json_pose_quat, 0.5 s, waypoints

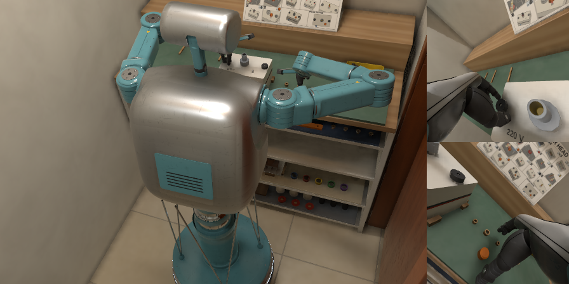R 494 -238 882, 0 0 -100, 100 0 0, 96, tips 15 -12 123, 21 102 125, 4 106 125. L 537 94 932, 1 0 -100, -71 -70 0, 22, tips 16 -21 125, 15 -72 126, 6 -44 74. Base. Camera -765 -413 1984, 60 29 -74, 32 -94 -10
{"right": {"position": [0.494, -0.238, 0.882], "rotation": [0.000, 0.707, 0.707, 0.002], "gripper": 0.096, "thumb": [0.015, -0.012, 0.123], "index": [0.021, 0.102, 0.125], "middle": [0.004, 0.106, 0.125]}, "left": {"position": [0.537, 0.094, 0.932], "rotation": [0.000, -0.923, 0.385, -0.003], "gripper": 0.022, "thumb": [0.016, -0.021, 0.125], "index": [0.015, -0.072, 0.126], "middle": [0.006, -0.044, 0.074]}, "base": [0.000, 0.000, 0.000]}

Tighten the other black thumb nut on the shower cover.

{"right": {"thumb": [0.016, -0.012, 0.123], "index": [0.021, 0.106, 0.124]}, "left": {"position": [0.537, 0.093, 0.932], "rotation": [0.000, -0.923, 0.386, -0.002], "gripper": 0.012, "thumb": [0.016, -0.029, 0.125], "index": [0.016, -0.063, 0.126]}}
